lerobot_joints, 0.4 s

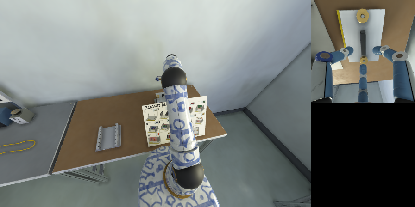R joints 0 44 -22 69 16 69 18, 617 -119 1021, 1 0 -100, 77 -63 0, 49, tips 0 -33 146, 28 16 146, -28 16 146. Torso joints 574. Base. Camera 16 132 1596, 64 -16 -75, -24 -97 0
{"j1.pos": -0.1, "j2.pos": 44.1, "j3.pos": -21.7, "j4.pos": 69.1, "j5.pos": 16.1, "j6.pos": 69.4, "j7.pos": 17.7, "grip.pos": 35, "thumb_x.pos": 0.0, "thumb_y.pos": -32.8, "thumb_z.pos": 146.5, "index_x.pos": 28.4, "index_y.pos": 15.9, "index_z.pos": 146.1, "middle_x.pos": -27.9, "middle_y.pos": 16.3, "middle_z.pos": 146.3, "t1.pos": 573.7, "forward.pos": 0.0, "left.pos": 0.0, "turn_left.pos": 0.0}

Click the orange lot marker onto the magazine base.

{"j1.pos": 2.1, "j2.pos": 43.5, "j3.pos": -15.9, "j4.pos": 69.4, "j5.pos": 11.9, "j6.pos": 68.4, "j7.pos": -4.7, "grip.pos": 35, "thumb_x.pos": 0.0, "thumb_y.pos": -32.9, "thumb_z.pos": 146.4, "index_x.pos": 28.6, "index_y.pos": 16.0, "index_z.pos": 146.0, "middle_x.pos": -27.9, "middle_y.pos": 16.4, "middle_z.pos": 146.2, "t1.pos": 573.7, "forward.pos": 0.0, "left.pos": 0.0, "turn_left.pos": 0.0}
